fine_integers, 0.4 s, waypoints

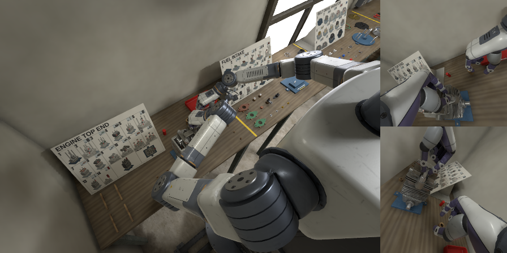R 542 -55 147, -1 24 -97, 27 94 23, 16, tips 23 25 125, 21 67 126, 7 44 74, -10 40 66, -21 39 60. L 450 44 219, 0 0 -100, -92 -39 0, 0, tips 15 -35 124, 17 -56 126, 6 -44 65, -10 -41 57, -21 -40 52. Base. Camera 88 344 950, 44 -31 -84, -58 -82 0
54167,-5469,14733,-4166,-30473,-3680,1586,2320,2485,12503,2055,6742,12591,655,4400,7432,-1005,4021,6575,-2089,3870,5971,45046,4426,21860,-26199,17284,47,0,1549,-3524,12418,1689,-5557,12563,621,-4374,6452,-968,-4144,5674,-2105,-4046,5189,0,0,0

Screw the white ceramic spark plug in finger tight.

54135,-5395,14740,-4166,-30476,-3671,1547,2307,2496,12503,2055,6737,12592,653,4402,7441,-1015,3993,6517,-2078,3866,5970,45102,4335,21850,-18011,25785,29,0,1607,-4276,12240,1745,-4674,12264,621,-4502,6406,-1069,-4242,5599,-2114,-4172,5165,0,24,4
